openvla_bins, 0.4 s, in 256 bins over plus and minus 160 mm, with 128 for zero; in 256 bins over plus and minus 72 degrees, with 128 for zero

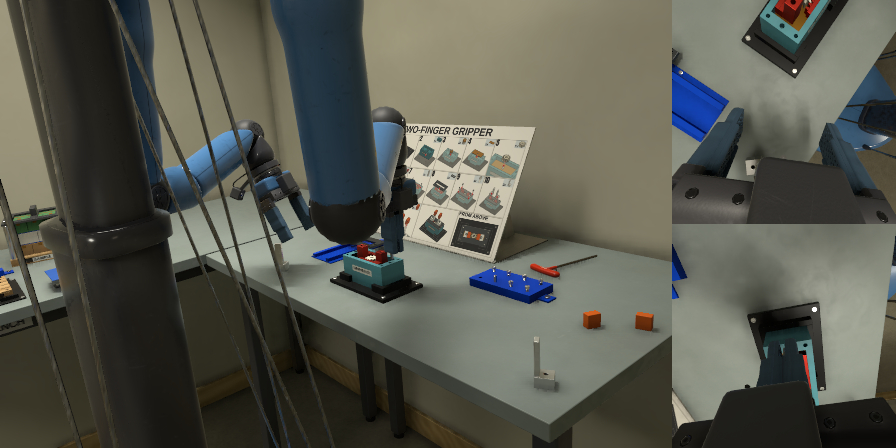R 109 41 1083, 10 96 27, -80 24 -55, 4. L -83 11 1218, 48 88 2, -48 29 -83, 80. Base. Camera 1238, -10 -96 -27

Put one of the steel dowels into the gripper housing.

124 131 129 128 128 128 1 128 128 128 128 128 128 218 128 128 128
